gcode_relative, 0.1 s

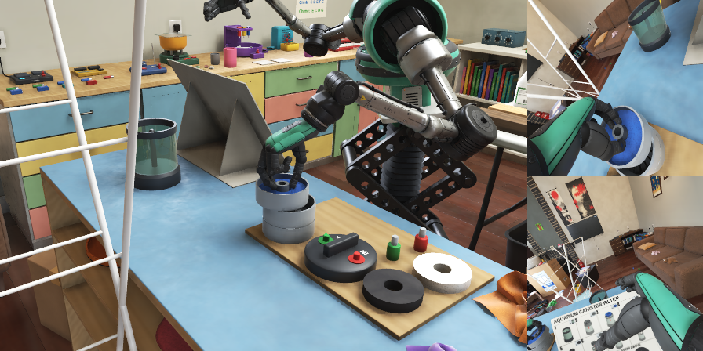R 520 -67 393, -14 85 -51, 97 22 12, 96, tips 15 -12 123, 21 106 124, 4 106 125, -13 107 122, -28 104 102. L 331 546 121, 0 7 -100, -100 -8 -1, 24, tips 15 -26 125, 24 -65 126, 6 -65 126, -10 -40 66, -21 -39 59. Base. Camera 309 1463 526, 6 -92 -39, -100 -7 1

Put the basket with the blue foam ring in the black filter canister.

T2 G91 G1 X0.0 Y0.0 Z0.0 A0.0 B0.0 C0.0 S6.3
